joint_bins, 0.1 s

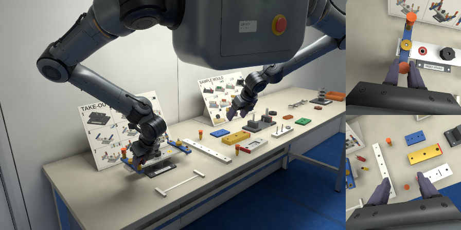R joints 4 76 -56 130 -8 -52 -92, 341 -305 195, 53 0 -85, 0 -100 0, 66. L joints 63 34 -131 115 -30 -75 -19, 313 187 104, 53 12 -84, 20 -98 -1, 24. Torso joints 669. Base. Camera -585 478 618, 85 -42 -33, -45 -89 -3

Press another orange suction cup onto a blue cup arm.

128 128 128 128 128 128 128 178 128 128 128 128 128 128 128 102 128 128 128 128
